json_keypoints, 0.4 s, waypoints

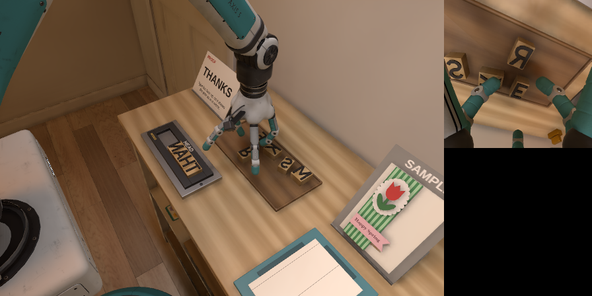R 593 86 73, 0 1 -100, 56 83 1, 158, tips 0 -119 127, 111 -36 129, 19 26 146, -67 92 131, -31 -10 147. Base. Camera 214 -336 630, 39 57 -72, 81 -59 -2
{"arm": {"points": [593.2, 85.1, 192.7, 543.0, 12.5, 72.1, 643.1, 159.8, 73.2], "thumb": [0.0, -118.5, 127.0], "index": [111.3, -36.4, 129.4], "middle": [19.3, 26.0, 146.5], "ring": [-67.2, 92.2, 131.5], "little": [-31.0, -9.8, 146.5]}, "base": [0.0, 0.0, 0.000]}

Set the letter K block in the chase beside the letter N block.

{"arm": {"points": [633.5, 55.1, 171.5, 567.9, -3.6, 50.9, 699.9, 115.3, 52.1], "thumb": [0.0, -118.8, 126.9], "index": [111.0, -36.4, 129.5], "middle": [20.0, 26.8, 147.0], "ring": [-68.5, 94.6, 129.6], "little": [-30.7, -9.7, 146.4]}, "base": [-0.1, 0.2, 0.000]}
